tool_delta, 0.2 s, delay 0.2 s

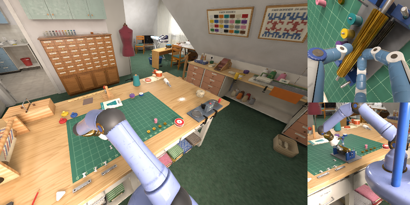R -242 648 500, 57 71 40, -59 70 -41, 15, tips 0 -20 145, 7 11 142, -7 11 142. Camera 749, 0 60 80, 100 0 0

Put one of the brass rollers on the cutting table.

R493496471496501501485t500514493i494490494m506490494
